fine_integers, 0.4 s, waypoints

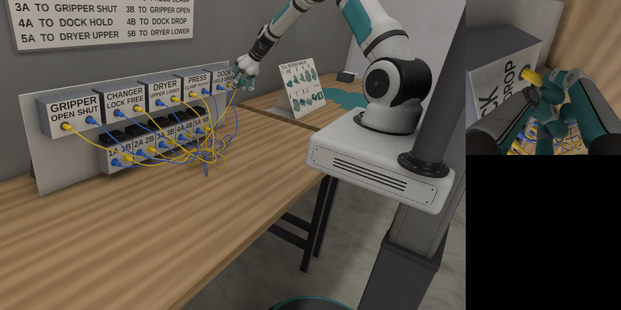R 727 -284 230, 49 9 -87, -70 63 -33, 28, tips 0 29 98, 8 0 144, 16 22 108, -3 10 145, 15 5 119. Base. Camera -81 857 593, 51 -74 -45, -80 -60 9
72687,-28443,22983,-11621,23579,-1879,2809,0,2863,9812,849,16,14395,1567,2211,10806,-325,989,14463,1466,478,11873,0,0,0

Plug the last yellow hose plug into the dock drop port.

72104,-28423,22843,-11587,23510,-1963,2684,0,2787,10040,-1054,236,13061,1562,2221,10823,256,-852,13316,1650,513,11607,0,30,1
